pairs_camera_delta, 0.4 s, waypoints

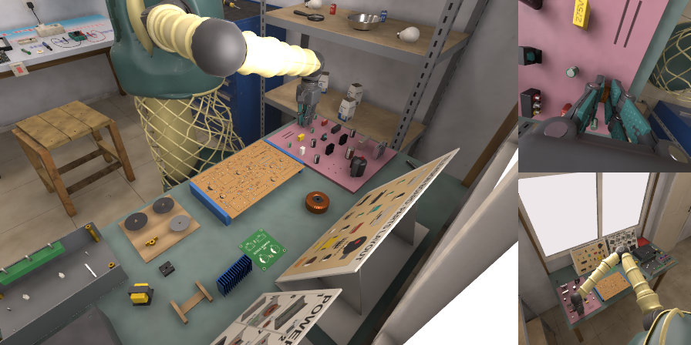R 187 -212 1124, 1 74 68, -69 -49 54, 12. Base. Camera 629, 0 -74 -68

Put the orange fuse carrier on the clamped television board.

position x=-12 y=-24 z=-39 rotation rx=-0.1 ry=+0.0 rz=+0.0 grip=-5 | base forward=+0 left=+0 turn_left=+0.0
